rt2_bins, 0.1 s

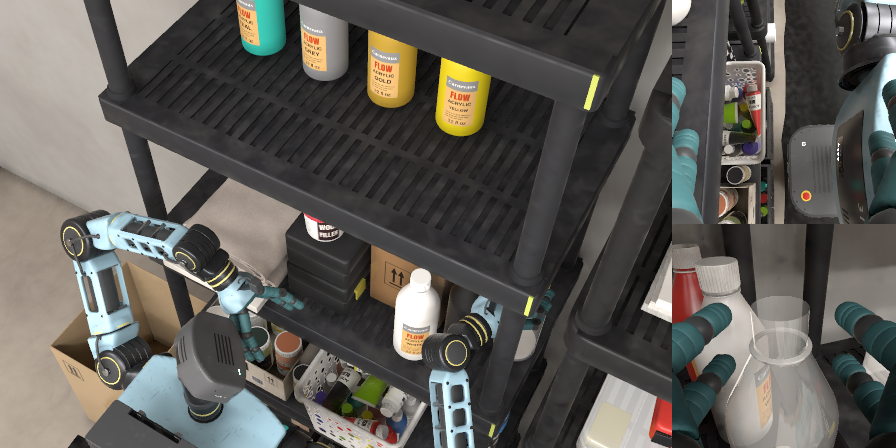R 501 -452 1220, 94 -33 -4, -33 -94 0, 60, tips 19 -38 131, 19 38 131, -19 40 131, -19 -41 131. L 218 -57 1141, 0 -71 -70, -100 3 -3, 112, tips 18 66 131, 19 -66 131, -19 -66 131, -19 66 131. Camera -454 -626 2593, 52 33 -79, 51 -86 -2

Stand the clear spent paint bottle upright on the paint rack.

0 128 128 129 128 128 128 118 128 128 128 128 128 128 128 128 128 128 128 128 128 128 128 128 128 128 0 128 128 128 128 128 128 128 128 128 128 128 128
